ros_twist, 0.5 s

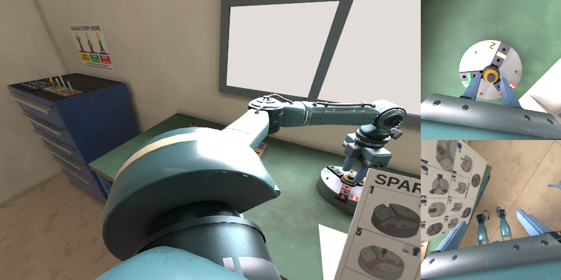R 475 -74 332, 0 0 -100, 0 -100 0, 110. L 569 390 97, 8 -2 -100, -19 -98 1, 41. Base. Head 80 34. Camera 45 87 489, 15 82 -56, 98 -18 0

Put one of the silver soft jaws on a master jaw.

right_twist: {linear: {x: 0.000, y: 0.000, z: 0.000}, angular: {x: 0.00, y: 0.00, z: 0.00}}
right_gripper: {position: 0.110}
left_twist: {linear: {x: -0.181, y: 0.126, z: 0.030}, angular: {x: 0.01, y: 0.02, z: -0.03}}
left_gripper: {position: 0.041}
cmd_vel: {linear: {x: 0.000, y: 0.000}, angular: {z: 0.000}}
head: {pan: 0.00, tilt: 0.00}
